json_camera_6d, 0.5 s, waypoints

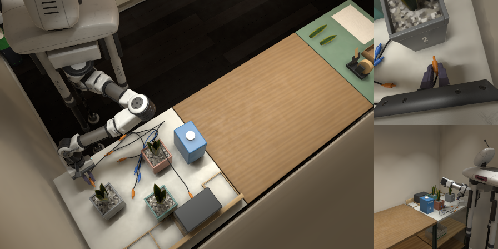R -446 260 1408, 24 73 64, -80 52 -29, 13. Base. Camera 1465, 4 -42 -91
{"arm": {"position": [-0.446, 0.260, 1.408], "rotation": [0.542, 0.446, -0.712, -0.804, 0.521, -0.285], "gripper": 0.013}, "base": [0.000, 0.000, 0.000]}

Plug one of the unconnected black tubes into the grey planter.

{"arm": {"position": [-0.429, 0.281, 1.408], "rotation": [0.582, 0.347, -0.735, -0.744, 0.591, -0.310], "gripper": 0.000}, "base": [-0.001, 0.000, -0.001]}
